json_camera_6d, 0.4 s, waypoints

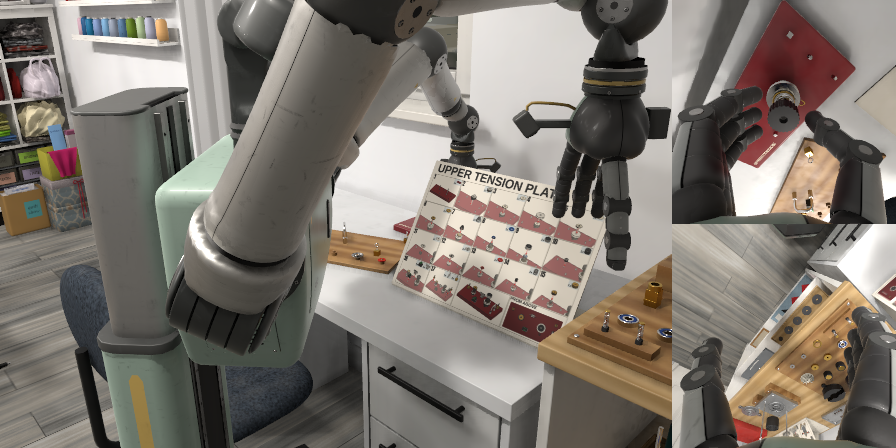R 289 3 674, 4 93 35, 11 -35 93, 126, tips 0 -75 145, 23 74 147, 0 74 147, -23 74 147. L 323 -39 1578, 4 93 36, -31 35 -89, 44, tips 0 31 145, 23 -30 146, 0 -31 147, -23 -30 147. Base. Camera 629, -4 -93 -35
{"right": {"position": [0.289, 0.003, 0.674], "rotation": [-0.993, -0.007, 0.119, 0.114, -0.355, 0.928], "gripper": 0.126, "thumb": [0.000, -0.075, 0.145], "index": [0.023, 0.074, 0.147], "middle": [0.000, 0.074, 0.147], "ring": [-0.023, 0.074, 0.147]}, "left": {"position": [0.323, -0.039, 1.578], "rotation": [0.951, 0.078, -0.298, -0.306, 0.348, -0.886], "gripper": 0.044, "thumb": [0.000, 0.031, 0.145], "index": [0.023, -0.030, 0.146], "middle": [0.000, -0.031, 0.147], "ring": [-0.023, -0.030, 0.147]}, "base": [0.000, 0.000, 0.000]}

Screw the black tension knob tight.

{"right": {"position": [0.289, 0.003, 0.674], "rotation": [-0.993, -0.006, 0.120, 0.114, -0.355, 0.928], "gripper": 0.126, "thumb": [0.000, -0.075, 0.145], "index": [0.023, 0.074, 0.147], "middle": [0.000, 0.074, 0.147], "ring": [-0.023, 0.074, 0.147]}, "left": {"position": [0.323, -0.039, 1.578], "rotation": [0.858, -0.211, 0.468, 0.512, 0.290, -0.809], "gripper": 0.045, "thumb": [0.000, 0.031, 0.145], "index": [0.023, -0.030, 0.146], "middle": [0.000, -0.031, 0.147], "ring": [-0.023, -0.030, 0.146]}, "base": [0.000, 0.000, 0.000]}
